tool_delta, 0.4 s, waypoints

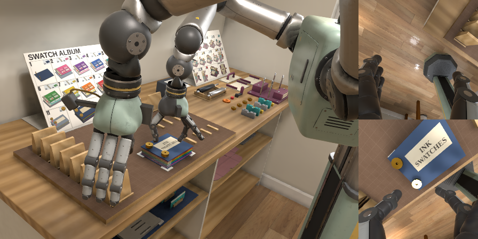R 37 492 897, -1 100 1, 96 0 30, 62, tips 0 -40 145, 23 102 129, 0 40 147, -23 102 129. L -64 341 487, 0 100 0, 16 0 99, 126, tips 0 76 145, 23 -74 147, 0 -74 147, -23 -74 147. Base. Camera 610, 6 43 90, 99 -14 0

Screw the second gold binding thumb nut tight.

R504502477499500556518t500490500i500500500m500508500r500499500 L500500500500500500500 B500500500
